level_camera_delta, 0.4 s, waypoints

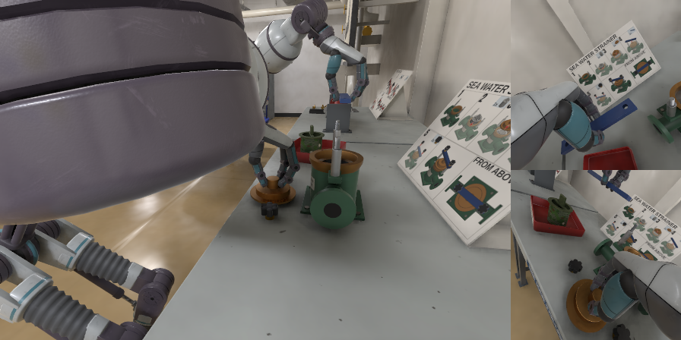R 33 272 603, 0 100 0, 97 0 23, 21, tips 21 36 153, 31 77 155, 5 77 154. L 267 92 802, 0 100 0, -96 0 29, 23, tips 22 -36 153, 30 -79 154, 6 -79 155. Camera 323, -2 38 93, 100 4 0

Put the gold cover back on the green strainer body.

R501450499500500500485t505537485i498476490m501489495 L499498500500500500485t502480494i500512497m500507497
